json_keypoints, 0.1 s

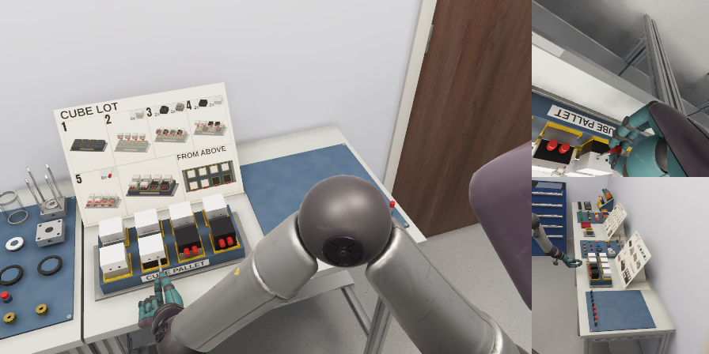R 474 426 876, 100 3 0, 0 28 -96, 3, tips 14 36 124, 24 54 125, 7 55 125, -11 43 56, -22 42 51. Base. Camera -90 369 1602, 72 -22 -65, -31 -95 -2
{"arm": {"points": [353.7, 422.2, 875.9, 473.7, 422.7, 887.6, 473.6, 429.1, 865.3], "thumb": [14.3, 36.3, 123.6], "index": [23.9, 53.9, 125.0], "middle": [6.8, 55.2, 125.2], "ring": [-10.6, 42.9, 55.5], "little": [-22.2, 41.5, 50.7]}, "base": [0.0, 0.0, 0.000]}

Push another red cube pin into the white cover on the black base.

{"arm": {"points": [359.8, 422.2, 875.9, 479.8, 423.2, 886.1, 479.7, 428.8, 866.9], "thumb": [14.3, 44.8, 121.5], "index": [22.7, 50.3, 124.2], "middle": [6.4, 50.2, 122.9], "ring": [-10.8, 43.2, 55.2], "little": [-21.5, 41.6, 51.5]}}
